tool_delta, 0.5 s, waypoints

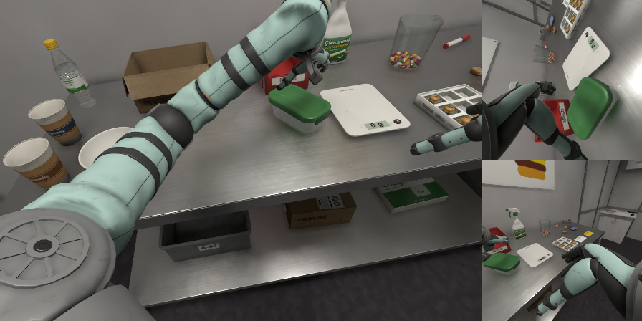R 213 191 206, -33 75 58, 87 0 50, 81, tips 13 -10 103, 18 89 104, 3 89 105. L 112 302 526, -31 88 35, -80 -5 -60, 81, tips 13 29 92, 18 -107 92, 4 -108 93. Camera 454, -6 73 68, 100 9 0

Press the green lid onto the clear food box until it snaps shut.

done
